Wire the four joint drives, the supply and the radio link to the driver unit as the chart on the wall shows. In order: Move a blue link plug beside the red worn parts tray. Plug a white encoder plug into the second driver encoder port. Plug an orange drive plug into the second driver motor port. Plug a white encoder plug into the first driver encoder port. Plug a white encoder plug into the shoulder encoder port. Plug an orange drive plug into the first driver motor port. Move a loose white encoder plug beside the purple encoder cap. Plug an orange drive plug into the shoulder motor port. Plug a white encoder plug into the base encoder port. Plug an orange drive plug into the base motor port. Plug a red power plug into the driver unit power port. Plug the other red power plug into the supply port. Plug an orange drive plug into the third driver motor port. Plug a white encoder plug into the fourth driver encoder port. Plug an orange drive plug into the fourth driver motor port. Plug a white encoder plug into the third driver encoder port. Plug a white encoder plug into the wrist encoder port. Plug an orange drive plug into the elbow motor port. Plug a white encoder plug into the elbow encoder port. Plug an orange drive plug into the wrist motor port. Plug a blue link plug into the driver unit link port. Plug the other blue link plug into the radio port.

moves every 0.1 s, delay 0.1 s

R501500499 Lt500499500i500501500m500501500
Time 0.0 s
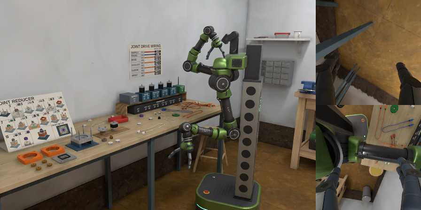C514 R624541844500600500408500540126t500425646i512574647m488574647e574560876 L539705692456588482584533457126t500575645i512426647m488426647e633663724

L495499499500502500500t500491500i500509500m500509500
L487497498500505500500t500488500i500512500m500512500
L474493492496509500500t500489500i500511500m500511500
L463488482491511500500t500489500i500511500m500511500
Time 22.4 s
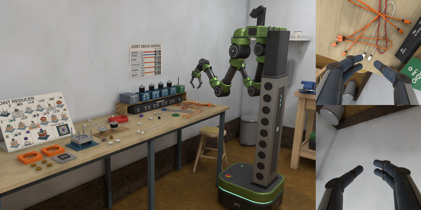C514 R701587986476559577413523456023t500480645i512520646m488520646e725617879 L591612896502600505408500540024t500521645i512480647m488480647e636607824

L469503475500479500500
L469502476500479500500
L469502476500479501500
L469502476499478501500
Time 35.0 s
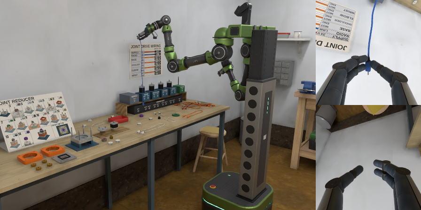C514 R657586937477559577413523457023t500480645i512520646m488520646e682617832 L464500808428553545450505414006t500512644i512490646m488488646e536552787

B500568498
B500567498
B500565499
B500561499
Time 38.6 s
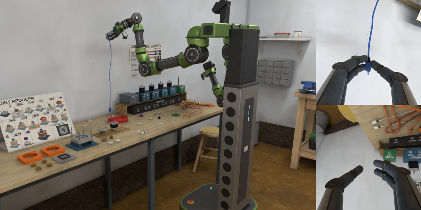C514 R610586886478559577413523457023t500480645i512520646m488520646e632617778 L416500758429553546449505414006t500512644i512490646m488488646e485552734

hold
L507499503498501500500
L513499508496501501500
L522499514495502502500
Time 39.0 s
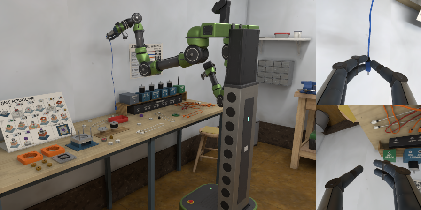C514 R610586886478559577413523457023t500480645i512520646m488520646e632617778 L417500759429554545448504414006t500512644i512490646m488488646e485552735

L529499518496504503500
L533499521497505503500
L535499522497505503500
L535499522496505502500
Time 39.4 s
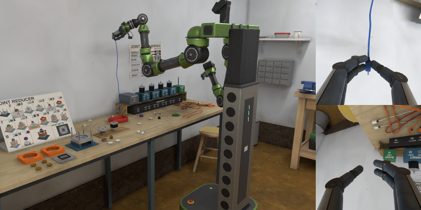C514 R610587886478559577413523457023t500480645i512520646m488520646e632617778 L427500766429554546444498417006t500512644i512490646m488488646e491554741

L534499522496505502500
L534499522497505502500
L534500522497505502500
L534502521497505501500
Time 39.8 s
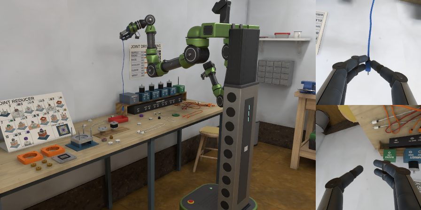C514 R610586886478559577413523457023t500480645i512520646m488520646e632617778 L438500773430554548440493420006t500512644i512490646m488488646e499555749

L533505521497505500500
L533513522496506499500
L532522521495506499500
L528535518493505498500
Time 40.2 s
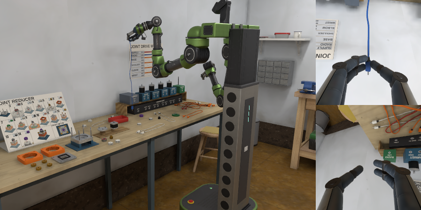C514 R610587886478559577413523457023t500480645i512520646m488520646e632617778 L451503783434556550434489425006t500512644i512490646m488488646e507558755

L523545513492504496500
L518552503492502496500
L515555494492501496500
L516555485493501497500
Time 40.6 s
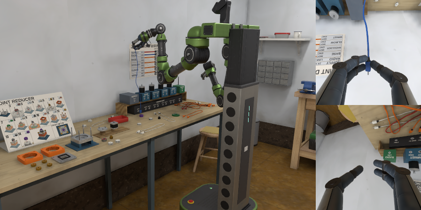C514 R610587886478560577413523457023t500480645i512520646m488520646e632617778 L460520787438563547431485430006t500512644i512490646m488488646e517569756

L519554480494501497500
L521553477494501497500
L522552476494501497500
L522551476494502497500
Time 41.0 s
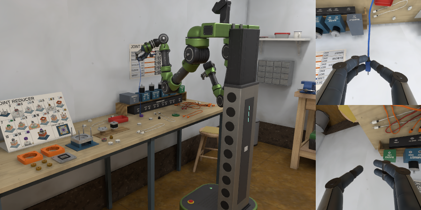C514 R610587886478559577413523457023t500480645i512520646m488520646e632617778 L467540780441568543429481432006t500512644i512490646m488488646e524585747

L522551475494502496500
L523551474494502496500
L523551472493502495500
L523550470493502495500
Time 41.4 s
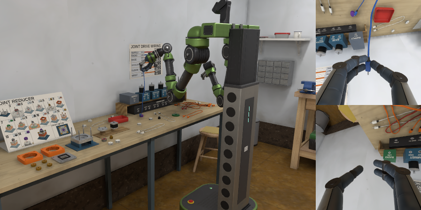C514 R610587886478559577413523457023t500480645i512520646m488520646e632617778 L475559771445574539427479435006t500512644i512490646m488488646e533600734

L521550470493502494500
L512550473492500493500
L501550479491498492500
L487549491490497490500
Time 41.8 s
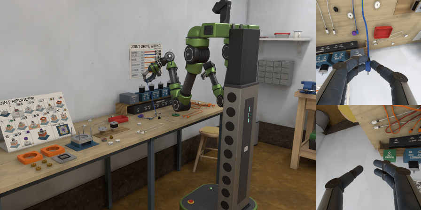C514 R610586886478559577413523457023t500480645i512520646m488520646e632617778 L481578761451581532424479438006t500512644i512490646m488488646e542610718

L477549503490496488500
L472548512490496487500
L471548516491496486500
L470546517493496486500
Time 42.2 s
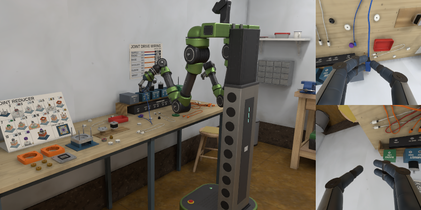C514 R610587886478559577413523457023t500480645i512520646m488520646e632617778 L473596762463591519424482437006t500512644i512490646m488488646e542612714

L470546517494496486500
L469545519494496485500
L469545520494496484500
L470545520494495484500
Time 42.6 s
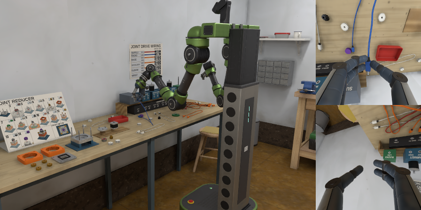C514 R610586886478559577413523457023t500480645i512520646m488520646e632617778 L462614769480598509425491434006t500512644i512490646m488488646e534608718

L473545519494495484500
L478542515495497488500
L484536511498498493500
L490527507500499497500
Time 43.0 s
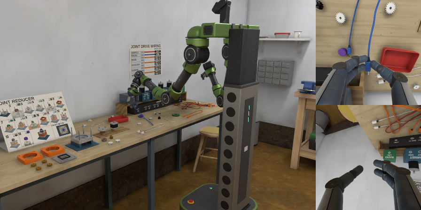C514 R610587886478559577413523457023t500480645i512520646m488520646e632617778 L453630775498600500428499431006t500512644i512490646m488488646e524601726

L494518505
hold
hold
L500500500
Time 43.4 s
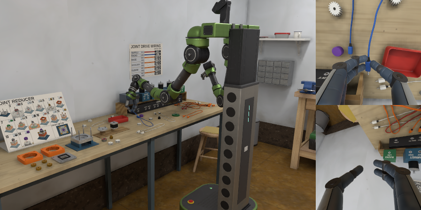C514 R610586886478559577413523457023t500480645i512520646m488520646e632617778 L451637777500600501428500430006t500512644i512490646m488488646e522599727

hold
hold
L504507500501501501500
L507516500502503502500
L509525501502503503500
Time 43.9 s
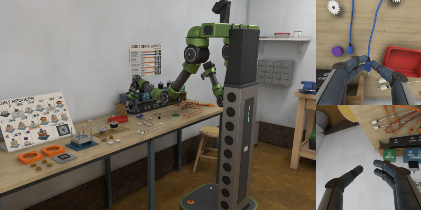C514 R610587886478559577413523457023t500480645i512520646m488520646e632617778 L451638777499600501428500431006t500512644i512490646m488488646e522599727

L508528501502503503500
L505524500
L503519499
L501511499
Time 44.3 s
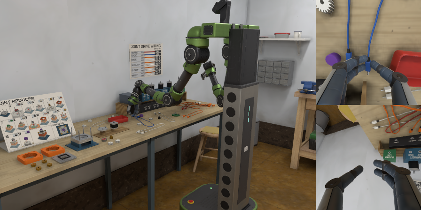C514 R610586886478559577413523457023t500480645i512520646m488520646e632617778 L454648778496600503425499433006t500512644i512490646m488488646e526603724

L500507499
L500503499
hold
hold
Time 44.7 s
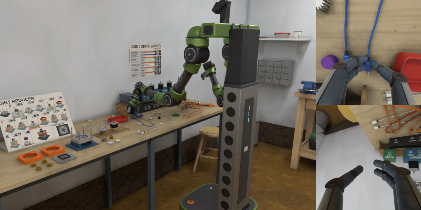C514 R610587886478559577413523457023t500480645i512520646m488520646e632617778 L454650778496600504425500433006t500512644i512490646m488488646e526603724

Lt500488495
Lt500493497i500506497m500507497
Lt500502500i500497499m500499499
Lt500508501i500491500m500493500
Lt500509502i500490501m500492500
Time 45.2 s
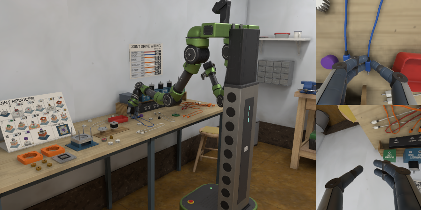C514 R610587886478559577413523457023t500480645i512520646m488520646e632617778 L454650778496600504425500433007t500513644i512489646m488487646e526603724

Lt500508501m500493500
Lt500504501m500497500
Lt500501500
L501498499
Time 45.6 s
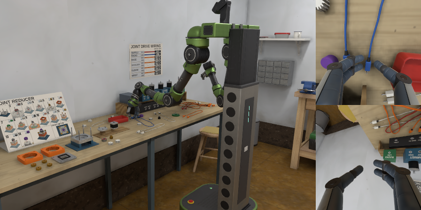C514 R610586886478559577413523457023t500480645i512520646m488520646e632617778 L454650778496600504425500433024t500522645i512481646m488480646e526603724

L501489499i500497500
L501478499501500500500i500499500
L504463496504500503500
L509454491507500506500i500501500
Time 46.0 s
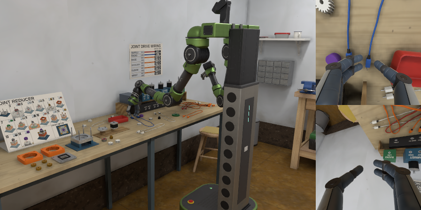C514 R610587886478559577413523457023t500480645i512520646m488520646e632617778 L454647778496600504425500433025t500522645i512479646m488480646e526603724

L516450484509500509500
L522450479510500510500
L526453475511500510500
L529456473511500509500
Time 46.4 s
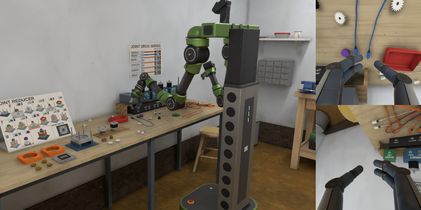C514 R610586886478559577413523457023t500480645i512520646m488520646e632617778 L459628773485598516426499433025t500522645i512480646m488480646e532608718

L530458472511500509500
L531459471511500510500
L531460471510500510500
L530462472510500509500
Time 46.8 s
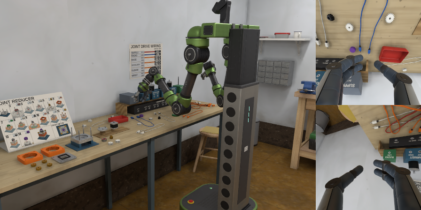C514 R610587886478559577413523457023t500480645i512520646m488520646e632617778 L470612763473592530426500433025t500522645i512480646m488480646e541614708

L526468476507500506500
L520475481504500503500
L511485489
hold
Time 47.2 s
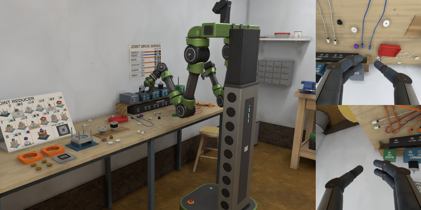C514 R610586886478559577413523457023t500480645i512520646m488520646e632617778 L478601755467587537426500433025t500522645i512480646m488480646e547616701

L501498498500500500500
hold
L501500499
hold
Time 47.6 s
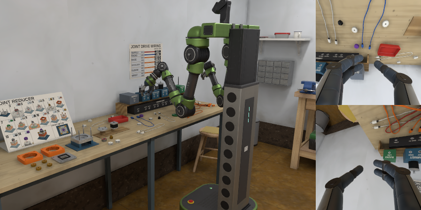C514 R610587886478559577413523457023t500480645i512520646m488520646e632617778 L479600754467587537426500433025t500522645i512480646m488480646e547616701

B500495500
B500487500
B500477501
B500468501
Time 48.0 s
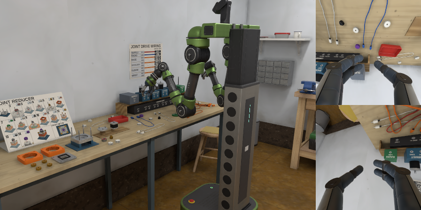C514 R612586887478559578413524458023t500480645i512520646m488520646e633617780 L481601756467587537426500433025t500522645i512480646m488480646e549616703

B500460501
B500453501
B500447501
B500442501
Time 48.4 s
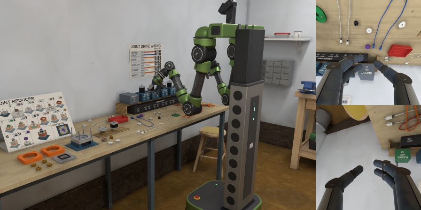C514 R625586901478559577413523457023t500480645i512520646m488520646e645617792 L494601770467587537426500433025t500522645i512480646m488480646e561616715

B500438501
B500435502
B500434502
B500434501
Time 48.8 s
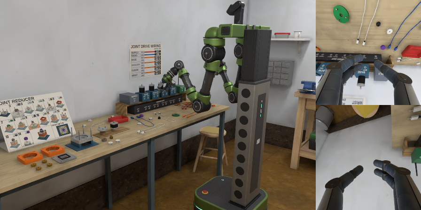C514 R643586921477559577413523457023t500480645i512520646m488520646e663617811 L513601789466587537426500433025t500522645i512480646m488480646e579616734

B500436501
B501439502
B501444502
B500449501
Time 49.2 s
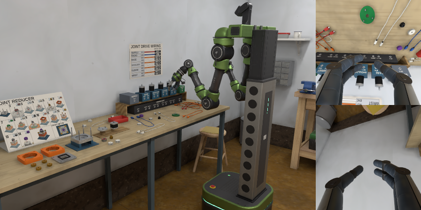C514 R661587942477559577413523456023t500480645i512520646m488520646e682617832 L532600809466587536426500432025t500522645i512480646m488480646e599616754

B500455501
B500463501
B500472500
B500480500
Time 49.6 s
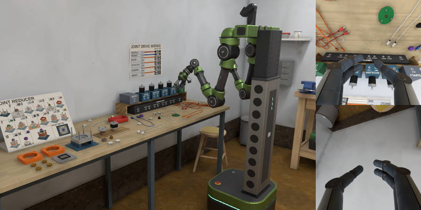C514 R674587956477560577413523456023t500480645i512520646m488520646e695617847 L544600822466587536427499432025t500522645i512480646m488480646e612616769

B500489500
hold
hold
hold
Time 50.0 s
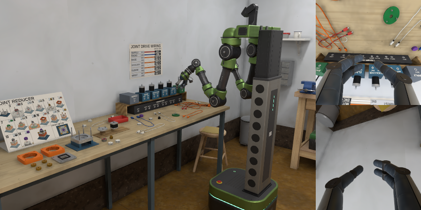C514 R676587958477559577413523456023t500480645i512520646m488520646e699617851 L547601825466587536427500432025t500522645i512480646m488480646e616616773

hold
hold
hold
hold
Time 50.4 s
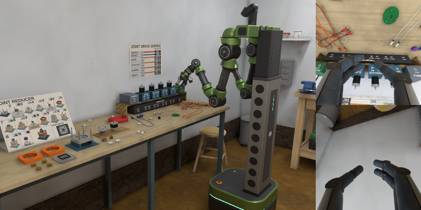C514 R676587958477559577413523456023t500480645i512520646m488520646e699617851 L547600825466587536427500432025t500522645i512480646m488480646e616616773

hold
hold
L491505497
L482511495499501500500
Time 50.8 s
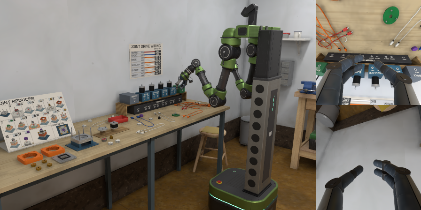C514 R676586958477559577413523456023t500480645i512520646m488520646e699617851 L546601825466587537427500432025t500522645i512480646m488480646e616616773

L471517492496504498500
L465521492492509495500
L461524491489512494500
L461527491488514493500
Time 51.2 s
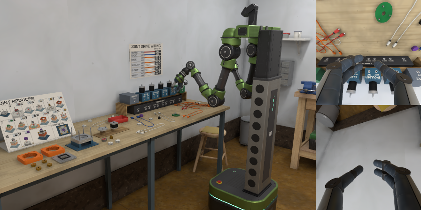C514 R676586958477559577413523456023t500480645i512520646m488520646e699617851 L536607823472590533422499438025t500522645i512480646m488480646e613616772

L462528491488514493500
L463529492488515493500
L464530492487515494500
L465532492487515494500
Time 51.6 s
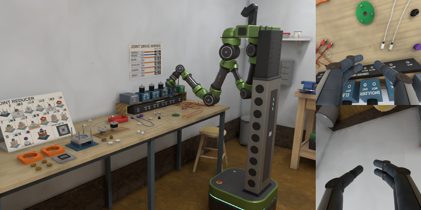C514 R676586958477559577413523456023t500480645i512520646m488520646e699617851 L522618820486597522412498453025t500522645i512480646m488480646e605613775

L467532493487514494500
L469532494488513494500
L474528494492510496500
L479523495495506498500
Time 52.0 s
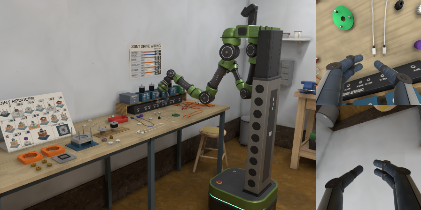C514 R676586958477559577413523456023t500480645i512520646m488520646e699617851 L510630817497600508405500470025t500522645i512480646m488480646e597610777

L488514496
L495506498
L500501499500500500500
hold
